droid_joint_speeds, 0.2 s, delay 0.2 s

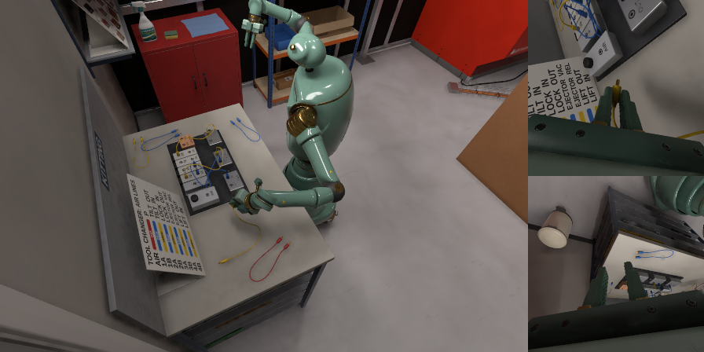R joints 117 76 -82 98 -103 117 -81, 451 -373 1154, 15 41 -90, -94 33 -1, 26. L joints 130 136 -106 112 124 -82 77, 296 571 987, 68 -21 -70, -69 12 -71, 12. Torso joints 303. Base. Camera 47 1158 2020, 12 -59 -80, -98 -20 0

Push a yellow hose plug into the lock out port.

[-0.01, 0.01, 0.00, 0.01, 0.01, -0.02, 0.01, 0.76, 0.23, -0.04, -0.05, 0.33, -0.09, -0.20, -0.75, 1.00, 0.005, 0.000, 0.000, 0.00]
